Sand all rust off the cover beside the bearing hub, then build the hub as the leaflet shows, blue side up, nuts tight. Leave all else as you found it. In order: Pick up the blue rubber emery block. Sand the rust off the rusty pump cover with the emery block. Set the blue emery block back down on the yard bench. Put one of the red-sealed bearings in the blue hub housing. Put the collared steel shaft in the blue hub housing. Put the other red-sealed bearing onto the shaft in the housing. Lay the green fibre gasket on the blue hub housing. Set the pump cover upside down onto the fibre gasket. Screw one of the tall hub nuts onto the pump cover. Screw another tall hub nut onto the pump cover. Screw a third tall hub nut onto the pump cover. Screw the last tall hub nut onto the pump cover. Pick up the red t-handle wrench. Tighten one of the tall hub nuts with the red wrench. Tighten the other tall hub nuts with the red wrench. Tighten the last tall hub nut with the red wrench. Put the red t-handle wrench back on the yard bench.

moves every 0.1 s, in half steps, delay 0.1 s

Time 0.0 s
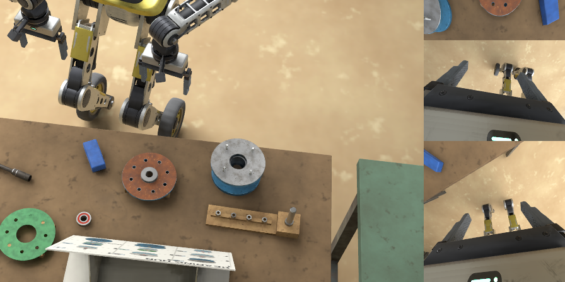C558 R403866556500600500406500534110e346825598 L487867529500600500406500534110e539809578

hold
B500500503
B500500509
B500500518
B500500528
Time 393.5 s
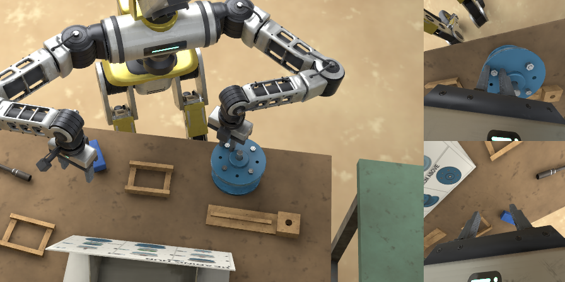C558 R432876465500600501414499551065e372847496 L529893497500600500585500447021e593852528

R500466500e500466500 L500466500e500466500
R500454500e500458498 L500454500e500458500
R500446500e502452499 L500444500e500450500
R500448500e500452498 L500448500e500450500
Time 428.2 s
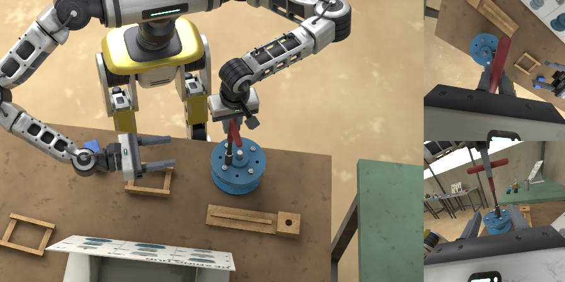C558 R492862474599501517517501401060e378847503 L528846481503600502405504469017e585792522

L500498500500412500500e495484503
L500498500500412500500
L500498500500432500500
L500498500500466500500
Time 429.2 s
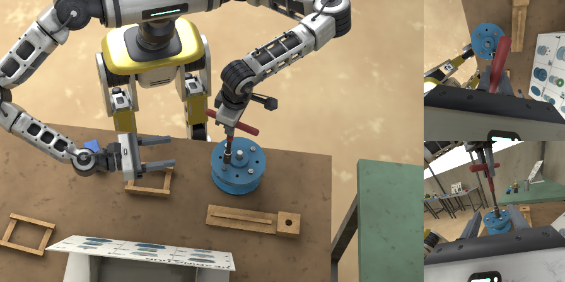C558 R492862474599501517517501401060e378847503 L528846481501600504455504411017e584789523

hold
L501498502
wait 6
L500500500
L500504500
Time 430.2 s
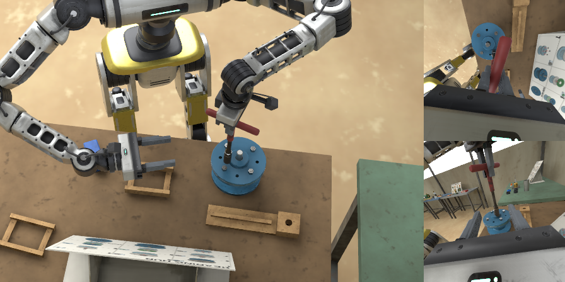C558 R492862474599501517517501401060e378847503 L528846481501600504455504411017e584789523

L500506500
L500504500
L500504500
L500504500
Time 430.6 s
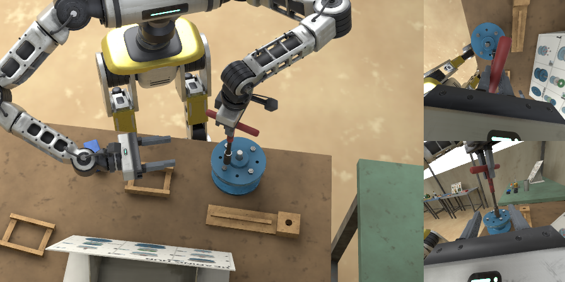C558 R492862474599501517517501401060e378847503 L528848481501600504455504411017e584790523

L500504500
L500504500
L500504500
L500504500
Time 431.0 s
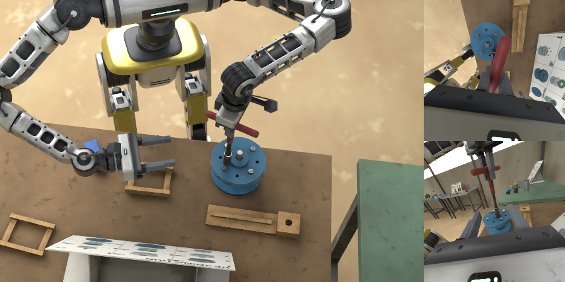C558 R492862474599501517517501401060e378847503 L528849481501600504455504411017e584790523

L500504502
L500504502
L500504500
L500506500
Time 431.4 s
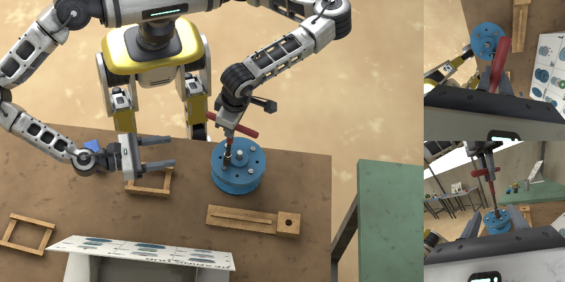C558 R492862474599501517517501401060e378847503 L528850481501600504455504411017e585791523

hold
hold
L500498500
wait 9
L500500500
L500502500
L500504500
hold
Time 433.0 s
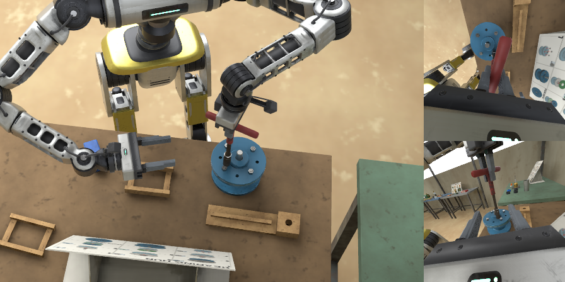C558 R492862474599501517517501401060e378847503 L528850481501600504455504411017e585791523

L500504500500504500500
L500504500500510500500
L500504500500516500500
L500502500500516500500
L500502500500516500500
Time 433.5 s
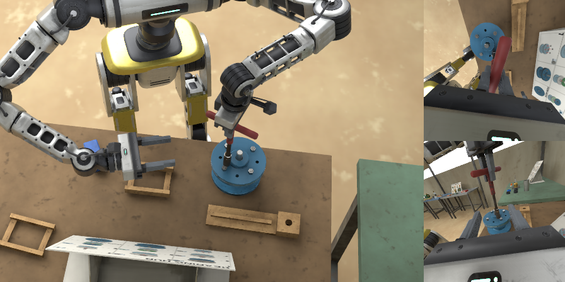C558 R492862474599501517517501401060e378847503 L528850481502600503450504414017e585791523

L500502500500518500500
L500504500500518500500
L500502502500516500500
L500502502500516500500
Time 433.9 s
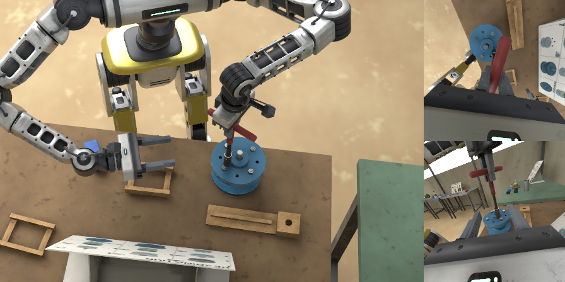C558 R492862474599501517517501401060e378847503 L528850481502600503439504421017e585792523

L500502498502518500500
L500502498502518500500
L500502502500516500500
L500502502500516500500
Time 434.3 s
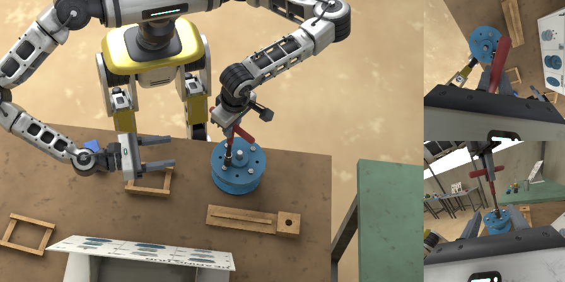C558 R492862474599501517517501401060e378847503 L528850481503600503430504428017e585792522

L500502502500516500500
L500502498502516500500
L500502498502516500500
L500502502500518500500
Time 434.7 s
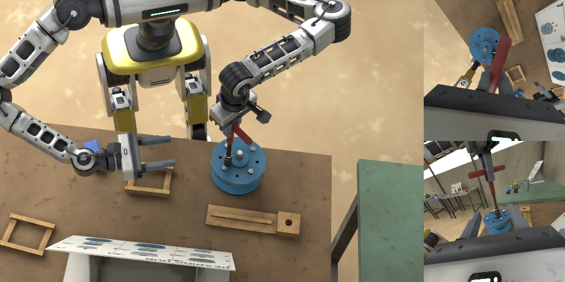C558 R492862474599501517517501401060e378847503 L528850481503600503422504437017e585793522

L500502500500518500500
L500502500500516500500
L500502502500516500500
L498502501500516500500
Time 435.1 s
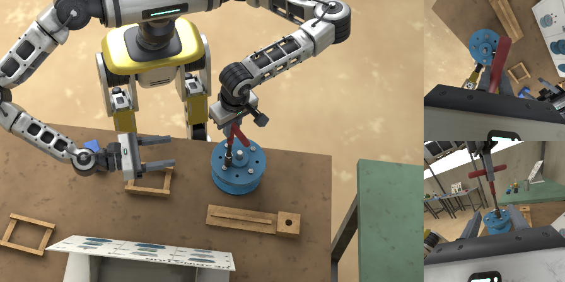C558 R492862474599501517517501401060e378847503 L528850481503600502415504447017e585793522

L502502499501516502500
L502502499501516502500
L498502500500516500500
L498502500500518500500
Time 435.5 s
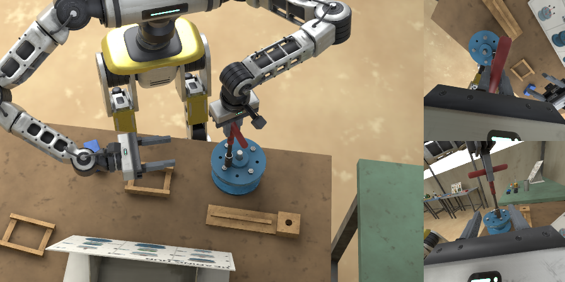C558 R492862474599501517517501401060e378847503 L529850481503600502409503458017e585794522

L498502500500518500500
L502502500500516502500
L502502500500516502500
L498502501500516500500
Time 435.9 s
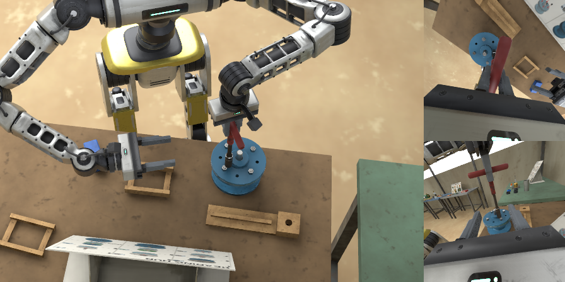C558 R492862474599501517517501401060e378847503 L529850481503600501404503471017e586795522

L498502501500516500500
L499502498502518500500
L500502498501518502500
L500502502500516502500
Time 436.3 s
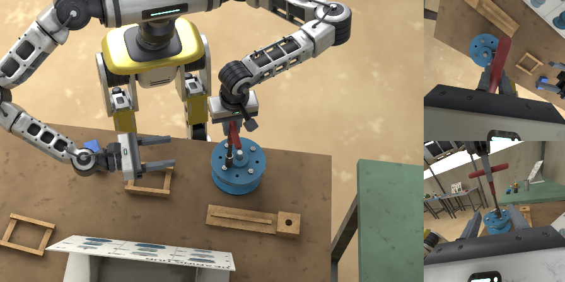C558 R492862474599501517517501401060e378847503 L529850481504600501402504481017e585795522

L500502500500516502500
L497502497502516500500
L497502497502516500500
L498502501500516502500
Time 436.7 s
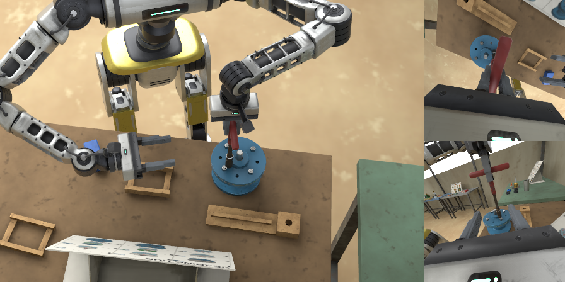C558 R492862474599501517517501401060e378847503 L529850480504600501400504495017e585796522

L498502501500516502500
L498502501500518502500
L499502498501518502500
L499502498501516502500
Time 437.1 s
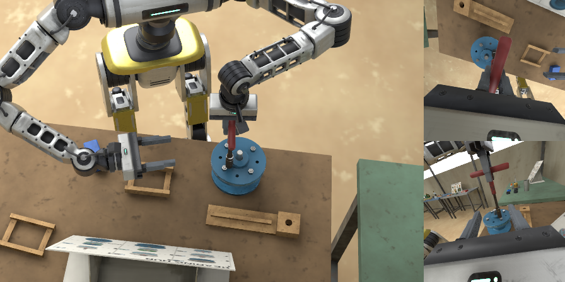C558 R492862474599501517517501401060e378847503 L529850481505600500400505506017e585796522

L498502501500516502500
L498502501500516502500
L496502499501516502500
L496502499501516502500
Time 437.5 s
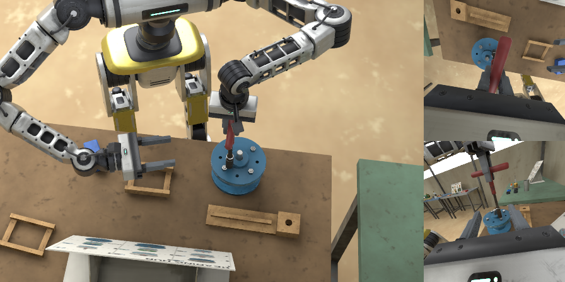C558 R492862474599501517517501401060e378847503 L529850480505600499402505519017e585797522

L500502502499518504500
L500502502499518504500
L500502500501516504500
L496502499501514502500
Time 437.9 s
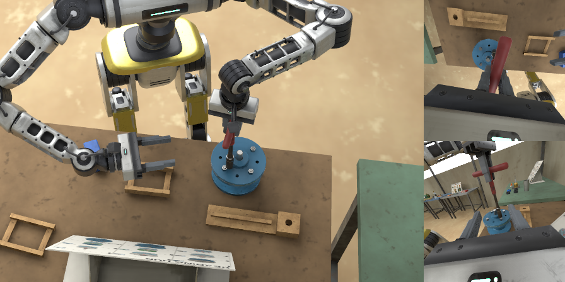C558 R492862474599501517517501401060e378847503 L529850481504600498405505531017e586797522

L496500499501510502500
L496500499501506502500
L500502500501506504500
L499502504499506504500
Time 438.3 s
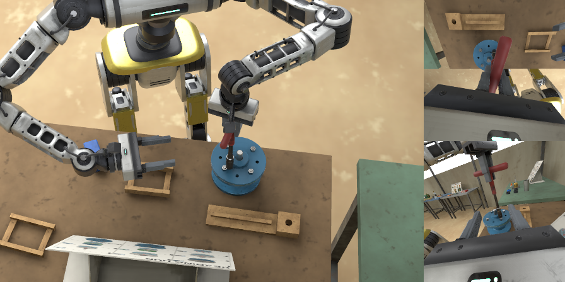C558 R492862474599501517517501401060e378847503 L529850480505600499407505537017e586798522

L495502503500506502500
L498502500501506502500
hold
L500502500501504504500
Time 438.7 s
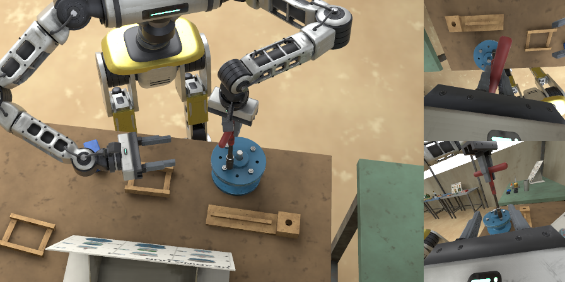C558 R492862474599501517517501401060e378847503 L529850480504600498409505541017e586798522

L498502500501506502500
L498502500501506502500
L498502500501506502500
L499502504499508504500
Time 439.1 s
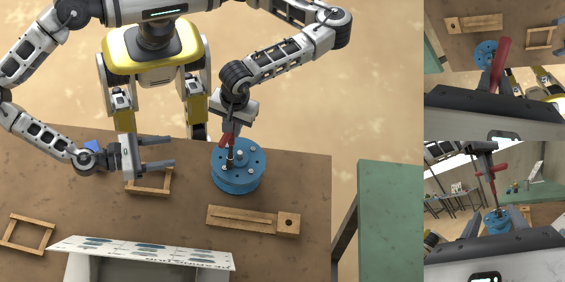C558 R492862474599501517517501401060e378847503 L529850480504600499411504545017e586798522

L497502503500512502500
L498502500501516502500
L499502496503516503500
L502502500501516504500
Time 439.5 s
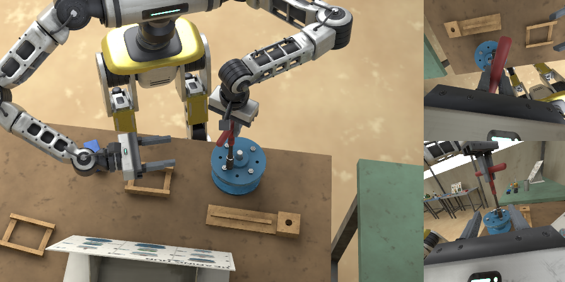C558 R492862474599501517517501401060e378847503 L529850480504600498415505552017e586798522

L499502504499516504500
L498502500501516502500
L498502500501516502500
L498502500501518502500
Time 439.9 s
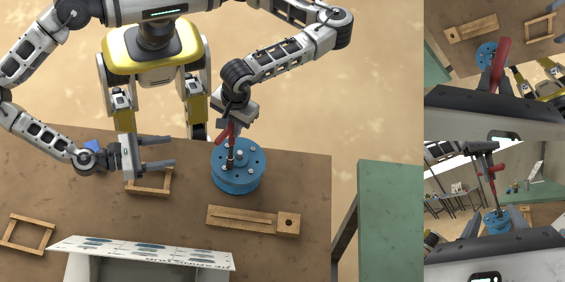C558 R492862474599501517517501401060e378847503 L529850480504600498422504563017e587799522

L498502500501518502500
L498500500501516502500
L496502501501516502500
L496502501501516502500
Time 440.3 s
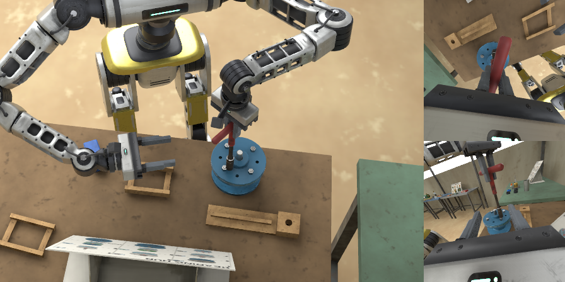C558 R492862474599501517517501401060e378847503 L529850480504600497429504571017e587799522

L500502502501518504500
L500502502501518504500
L500502502501516504500
L498502501501514502500
